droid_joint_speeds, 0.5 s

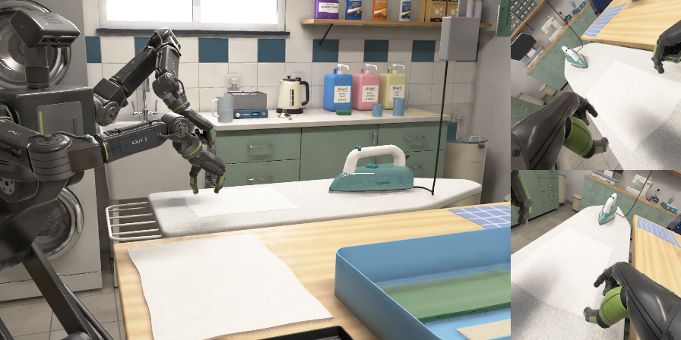R joints 82 11 -76 75 82 -63 23, 522 103 72, -25 17 -95, 70 71 -6, 27, tips 15 17 124, 16 75 125, 6 44 73, -10 40 65, -21 39 59. L joints -23 134 30 134 83 -67 103, 393 264 136, -5 -1 -100, -86 -50 4, 28, tips 15 -17 124, 16 -75 125, 6 -44 73, -10 -40 65, -21 -39 59. Torso joints 377. Camera 1248 -1046 462, -44 87 -24, 89 45 1

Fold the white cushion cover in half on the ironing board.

[-0.08, 0.01, -0.04, 0.01, -0.05, 0.07, -0.01, 0.64, 0.000, 0.000, 0.000, 0.000, 0.000, 0.000, 0.000, 0.000, 0.000, 0.000, 0.000, 0.000, 0.000, 0.000, 0.000, -0.79, 0.14, 0.37, 0.03, -0.28, -0.38, 0.90, 0.63, 0.000, 0.000, 0.000, 0.000, 0.000, 0.000, 0.000, 0.000, 0.000, 0.000, 0.000, 0.000, 0.000, 0.000, 0.000, -0.001]
